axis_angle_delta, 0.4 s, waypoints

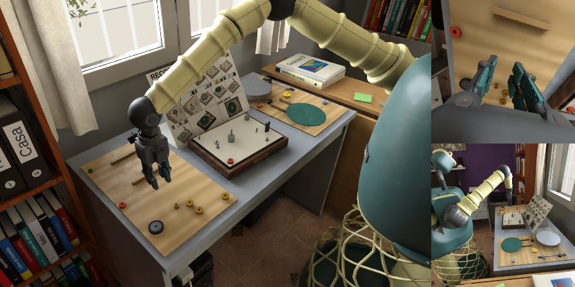R 777 196 80, -2 -1 -100, -49 -87 2, 33. Base. Camera 383 780 734, 26 -75 -61, -95 -33 -1

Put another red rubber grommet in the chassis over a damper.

position: 8.1 7.9 -2.1; rotation: 0.36 -0.93 -0.03 1.0
base: 0.0 0.0 0.0
